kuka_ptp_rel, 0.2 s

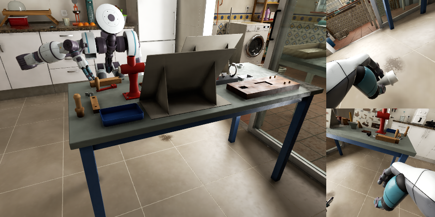R joints 83 78 -19 144 78 -77 67, 587 -232 722, -8 34 -94, 100 0 -8, 46, tips 22 25 153, 34 91 155, 9 91 155. L joints 30 13 -17 101 -31 -87 115, 517 283 79, 15 0 -99, -2 -100 0, 16, tips 21 -39 153, 34 -76 155, 10 -74 154. Torso joints 68. Base. Camera 2122 -294 1230, -81 34 -47, 38 92 1

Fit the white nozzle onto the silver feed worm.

R: GRIP(46.0)
L: PTP_REL {A1 -0.55, A2 0.32, A3 0.29, A4 3.72, A5 0.24, A6 -2.61, A7 -1.71}
L: GRIP(1.5)
